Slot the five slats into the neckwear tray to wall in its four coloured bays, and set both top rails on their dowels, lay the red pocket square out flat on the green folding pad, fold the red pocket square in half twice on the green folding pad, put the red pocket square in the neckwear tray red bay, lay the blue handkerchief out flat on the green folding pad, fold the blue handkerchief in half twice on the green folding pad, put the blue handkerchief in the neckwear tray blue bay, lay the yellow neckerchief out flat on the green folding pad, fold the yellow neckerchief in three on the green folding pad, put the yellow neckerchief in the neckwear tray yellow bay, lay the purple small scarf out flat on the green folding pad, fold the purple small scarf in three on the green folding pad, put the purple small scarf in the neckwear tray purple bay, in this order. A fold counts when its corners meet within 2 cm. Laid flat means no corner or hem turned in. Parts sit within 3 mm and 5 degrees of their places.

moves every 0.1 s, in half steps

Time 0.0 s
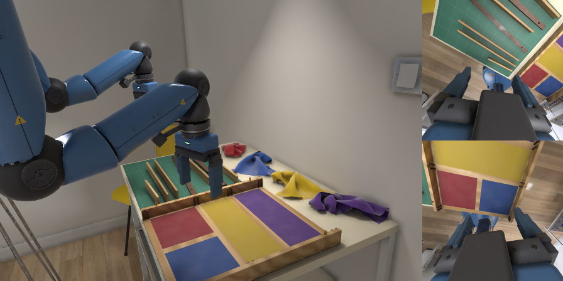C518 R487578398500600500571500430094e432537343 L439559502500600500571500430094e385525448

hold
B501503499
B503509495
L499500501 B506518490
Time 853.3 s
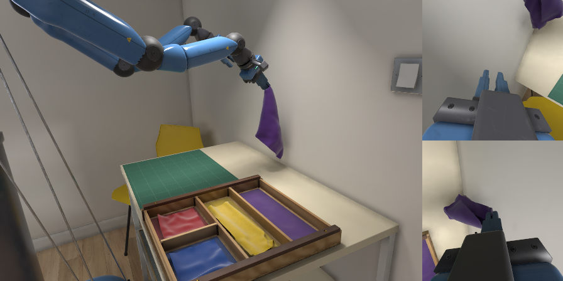C518 R550542533555572543556431545002e453502462 L522519576570569520438572468019e412511540

B500510500
hold
hold
R501500496
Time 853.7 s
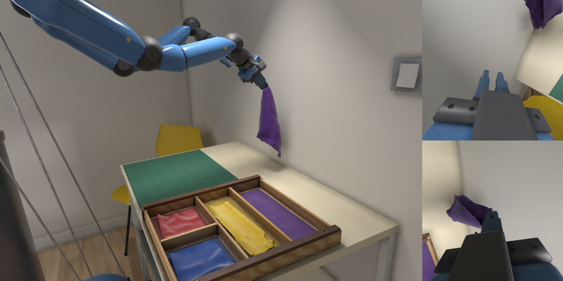C518 R550542535555572543557431545002e452502464 L521519578570569520438572468019e411511542

hold
hold
hold
hold
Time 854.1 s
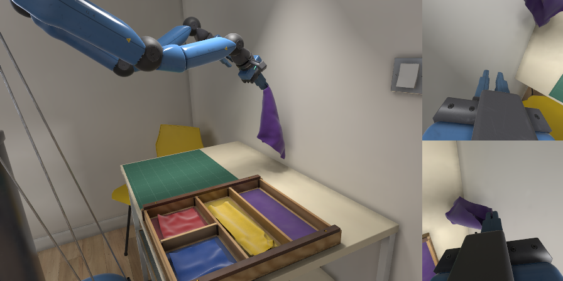C518 R550542535555572543557431545002e452502464 L521519578570569520438572468019e411511542

hold
hold
hold
hold
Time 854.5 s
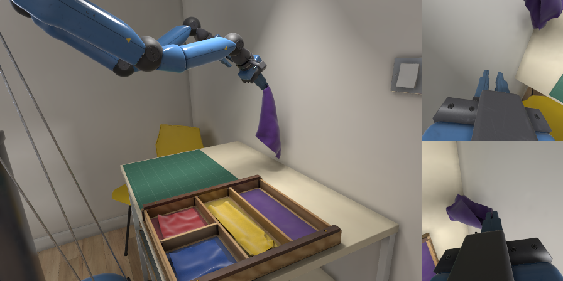C518 R550542535555572543557431544002e452502464 L521519578570569520438572468019e411511542

hold
hold
hold
hold
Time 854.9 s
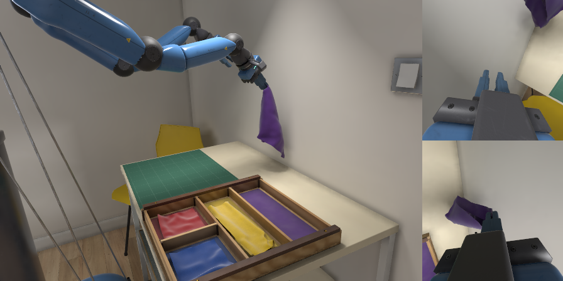C518 R550542535555572543557431545002e452502464 L521519578570569520438572468019e411511542

hold
hold
hold
hold
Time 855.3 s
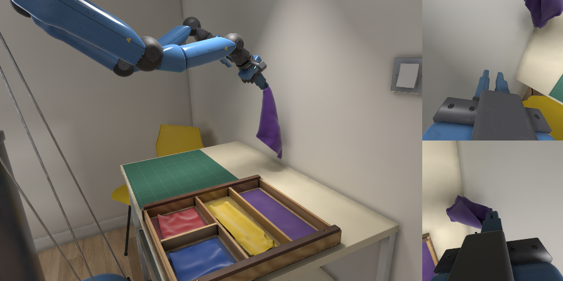C518 R550542535555572543557431545002e452502464 L521519578570569520438572468019e411511542

hold
hold
hold
hold
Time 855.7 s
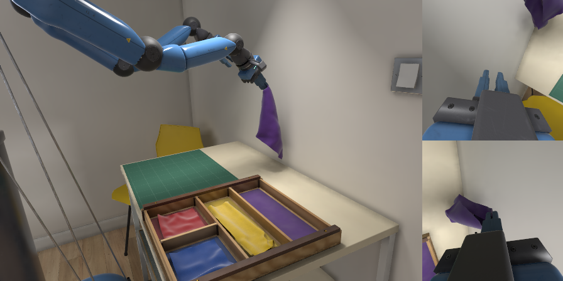C518 R550542535555572543557431545002e452502464 L521519578570569520438572468019e411511542

hold
hold
hold
hold
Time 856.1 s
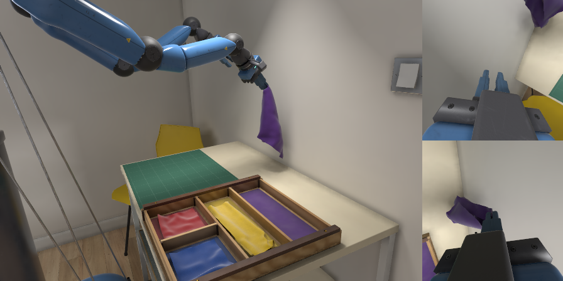C518 R550542535555572543557431545002e452502464 L521519578570569520438572468019e411511542

hold
hold
hold
hold
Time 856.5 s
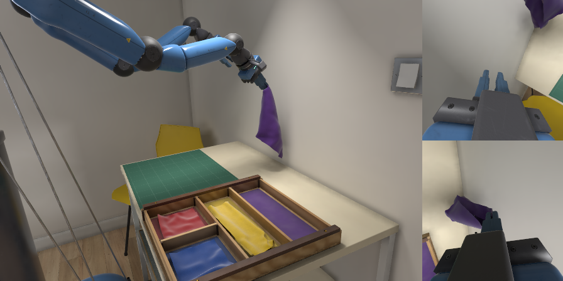C518 R550542535555572543557431545002e452502464 L521519578570569520438572468019e411511542

hold
hold
hold
hold
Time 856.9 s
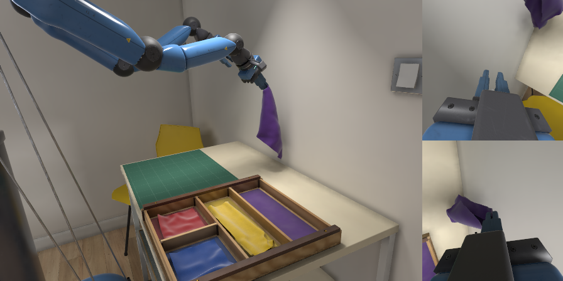C518 R550542535555572543557431545002e452502464 L521519578570569520438572468019e411511542

hold
hold
hold
hold
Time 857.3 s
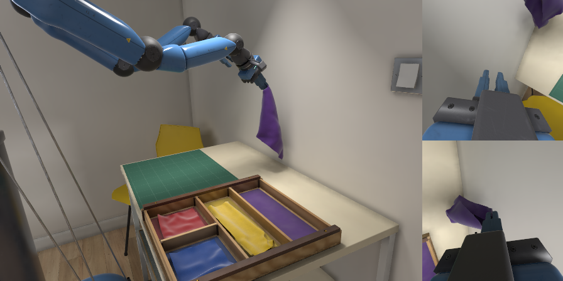C518 R550542535555572543557431545002e452502464 L521519578570569520438572468019e411511542

hold
hold
hold
hold
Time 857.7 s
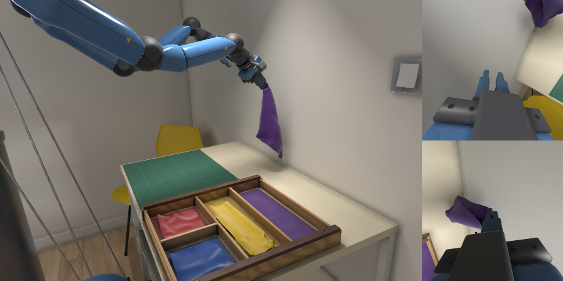C518 R550542535555572543557431545002e452502464 L521519578570569520438572468019e411511542

hold
hold
hold
hold
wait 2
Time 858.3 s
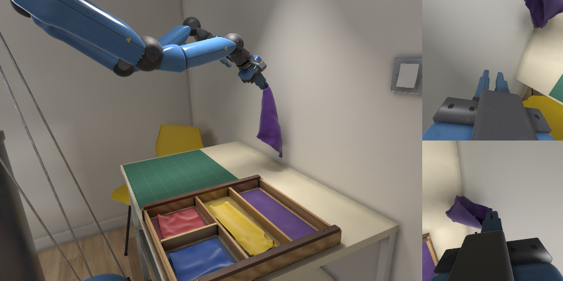C518 R550542535555572543557431545002e452502464 L521519578570569520438572468019e411511542

hold
hold
hold
hold
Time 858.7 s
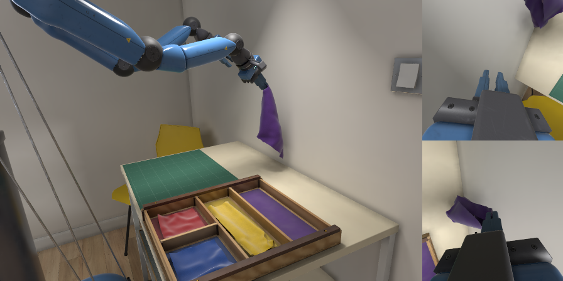C518 R550542535555572543557431545002e452502464 L521519578570569520438572468019e411511542

hold
hold
hold
hold
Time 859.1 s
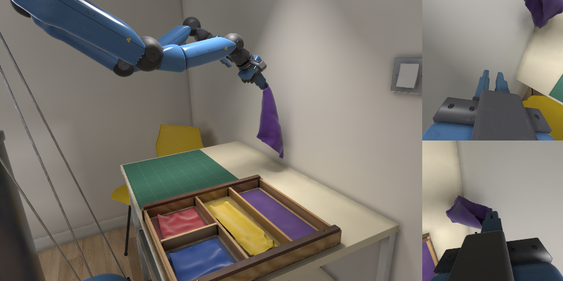C518 R550542535555572543557431545002e452502464 L521519578570569520438572468019e411511542

hold
hold
hold
hold
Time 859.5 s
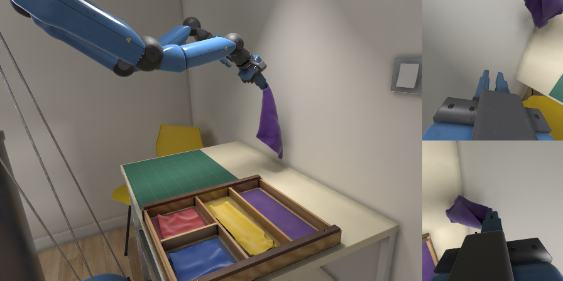C518 R550542535555572543557431545002e452502464 L521519578570569520438572468019e411511542

hold
hold
hold
hold
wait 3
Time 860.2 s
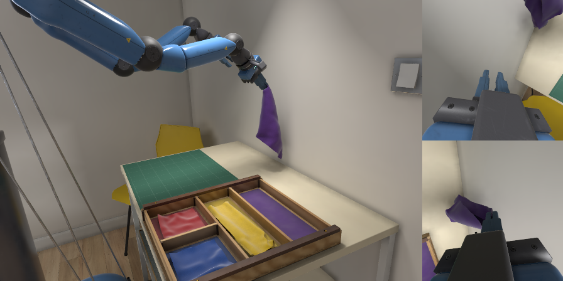C518 R550542535555572543557431545002e452502464 L521519578570569520438572468019e411511542

hold
hold
hold
hold
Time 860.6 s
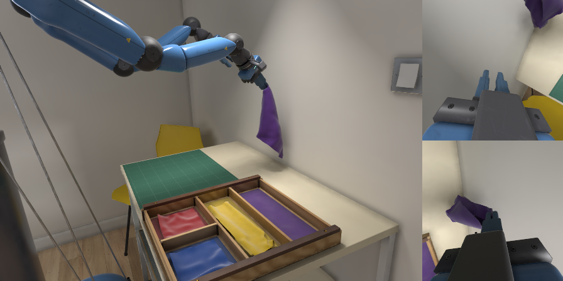C518 R550542535555572543557431545002e452502464 L521519578570569520438572468019e411511542

hold
hold
hold
hold
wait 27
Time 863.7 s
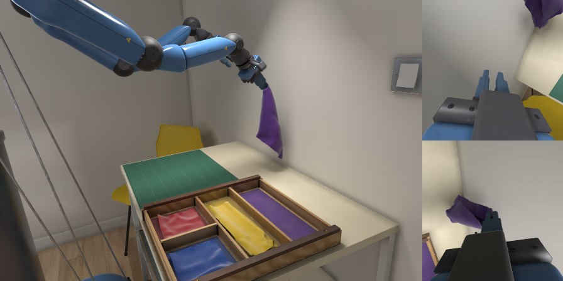C518 R550542535555572543557431545002e452502464 L521519578570569520438572468019e411511542

hold
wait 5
R494498497501504501500 L487506496499500499500
R489498498506506503500 L476512491494500497500
R483498495509510502500 L464520489491498495500
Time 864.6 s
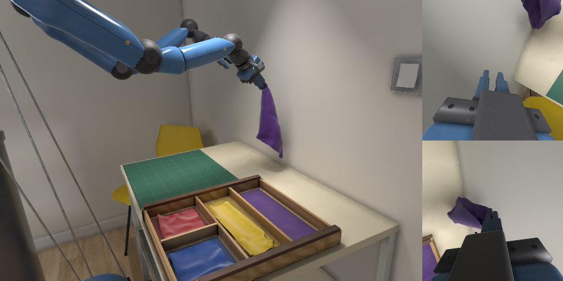C518 R548542534555572543559430541002e451504464 L518521577571568518439572466019e408513542

R478496494510514504500 L455524487490498493500
R474498493512516505500 L448530483488498495500
R474498493513516506500 L445532483487498494500
R476498491513516506500 L445532483487500494500
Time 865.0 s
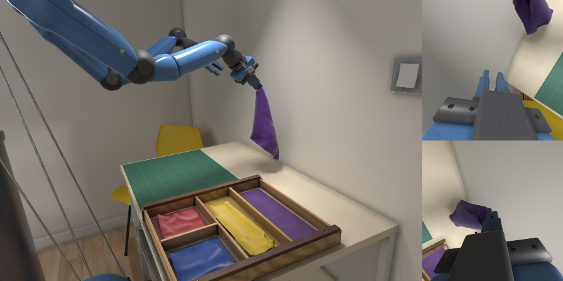C518 R543541533557570543566430527002e446511462 L506528573574566513443571458019e398523540

R477498493513516506500 L445532483487500494500
R476500494513518506500 L445532483487498494500
R474500493512518508500 L444532484487498494500
R474498493513516506500 L443532483487498494500
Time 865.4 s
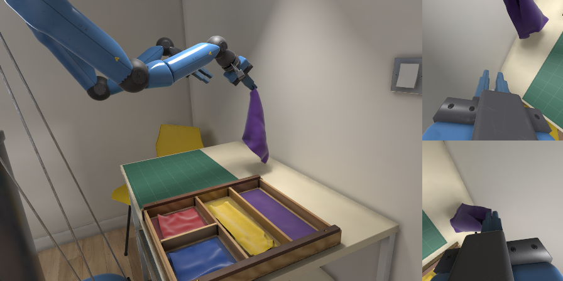C518 R537541531559569542572432511002e441516460 L494535570577564507447569451019e385532537

R474498493513516506500 L443532483485498492500
R474498493513516506500 L445532483487498491500
R476498491513516506500 L445532483488500492500
R476500491513518506500 L444532481487500494500
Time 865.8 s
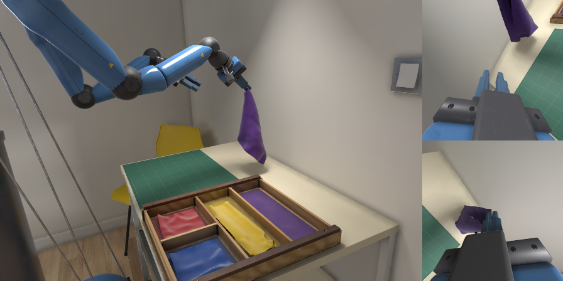C518 R532541530561568541575434496002e436521458 L483541566580560503452567444019e370538532

R476500494513518506500 L445532480487498494522
R474500493513516506500 L452530481486498495500
R476498491513516506500 L460528482486498495500
R476500491513516506500 L469526480486498495500
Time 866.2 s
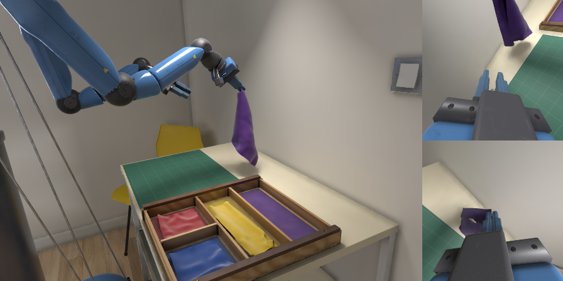C518 R526541528563566540577440478002e431525456 L471549562583556497456562435019e358542526

R474500493510516507500 L478526477484500497500
R474500493510518507500 L483524477483500498500
R476500494513518506500 L487524475483498498500
R477500493513516506500 L489524474483498498500
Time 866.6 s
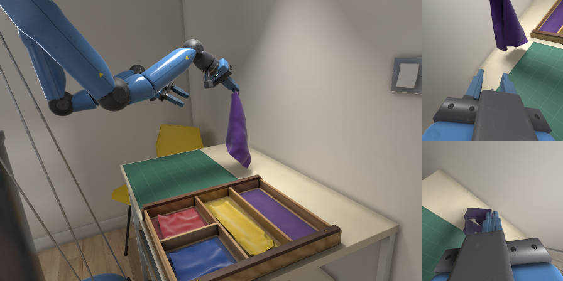C518 R521541526565566538576447462002e427528454 L468554556584553491458554427041e352542523

R476498491513516506500 L490522475483500498500
R476498491513518506500 L489522476483500498500
R474498493513516506500 L487522475483500498500
R474500493513516506500 L487524475483498498500
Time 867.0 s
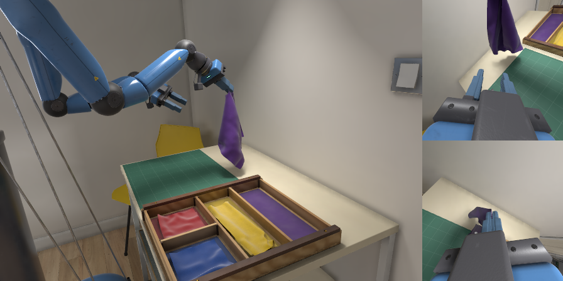C518 R515541525566566536573455448002e423531452 L465559551585551485459545421041e348543521

R476500491513518506500 L489522476481498497500
R474500493513518506500 L490522475481500497500
R474498493513516506500 L489522476483500498500
R476498491513516506500 L489522476483500498500
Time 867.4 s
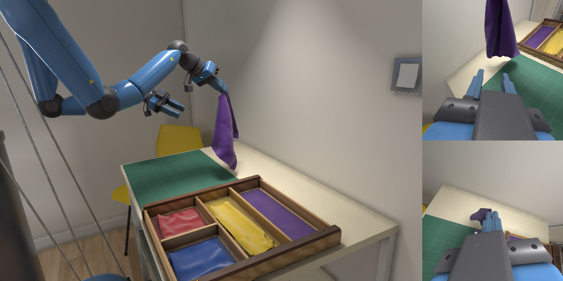C518 R509541523568565534567465435002e419533451 L463564546586546479460534415041e344543519

R476500491512516508500 L489522476483498498500
R476500491512516508500 L489524476483498498500
R473500491512518505500 L490522475483500498500
R474500493512518505500 L489522476483500498500
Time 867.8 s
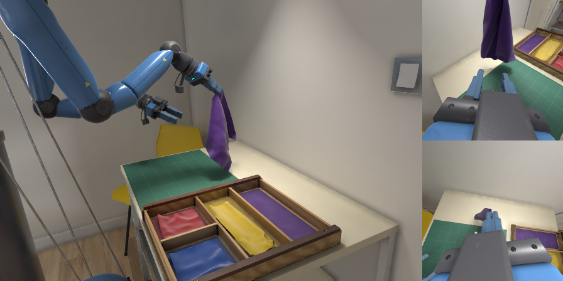C518 R504541521569566531559474423002e415535449 L461570540587542473461523411041e341543517

R474500493513516506500 L489522476483498498500
R476500491513516506500 L489522476483498498500
R476500491513518506500 L487520475483500498500
R474500493513516506500 L489522476483500498500
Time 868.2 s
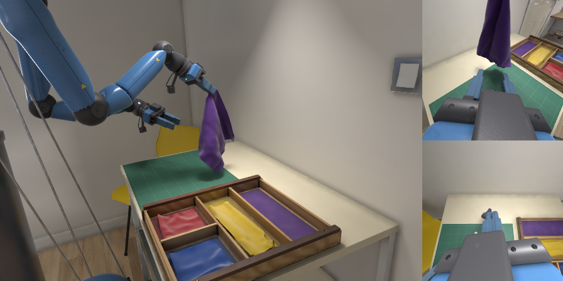C518 R499541520569566529550484415002e412536447 L458574536588538470463513408041e338542515

R474500493513516506500 L489522476483498498500
R478500494510514507500 L489518479486498498500
R481500494509512505500 L491516483489500498500
R486500495507510504500 L494512486490500499500
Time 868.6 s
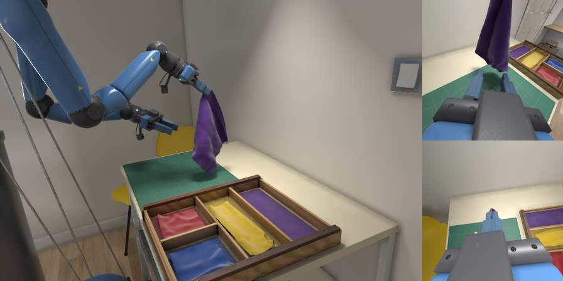C518 R493541518570567527541494409002e409537446 L456579531588532466464502407041e336542514

R491498498504506501500 L497508492493500499500
R496498499501504501500 L498504496
hold
R500500500
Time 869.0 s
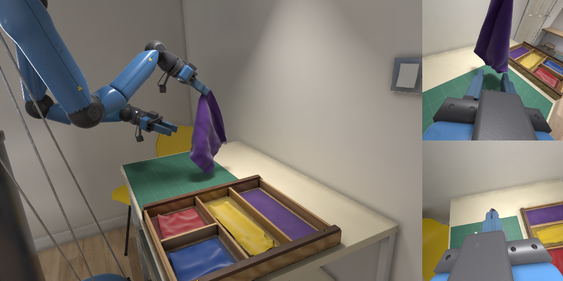C518 R493541518570567526538496408002e408537446 L456579530589531465464500407041e335542514

hold
hold
hold
hold
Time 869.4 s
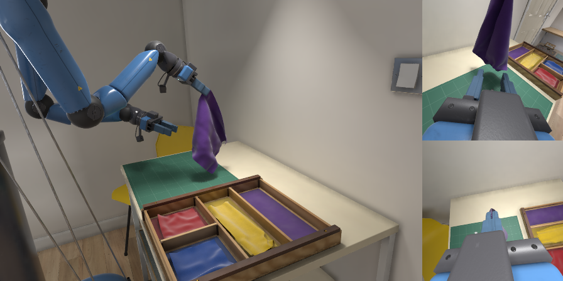C518 R493541518570567526538496408002e408537446 L456579530589531465464500407041e335542514

hold
hold
hold
hold
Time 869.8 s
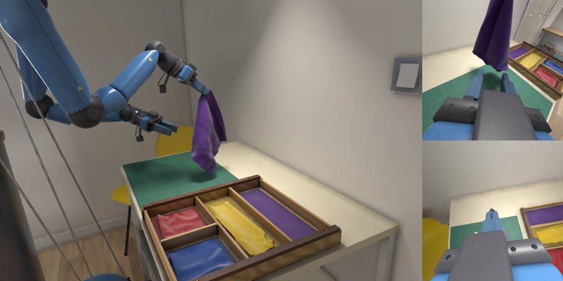C518 R493541518570567526538496408002e408537446 L456579530589531465464500407041e335542514

hold
hold
hold
hold
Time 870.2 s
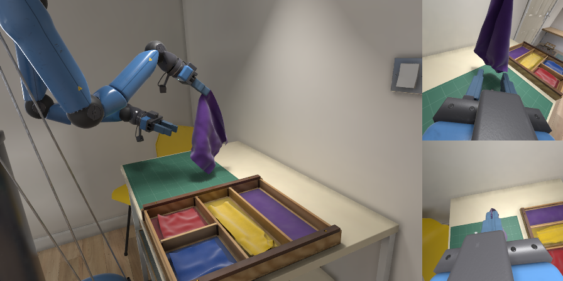C518 R493541518570567526538496408002e408537446 L456579530589531465464500407041e335542514

hold
hold
hold
hold
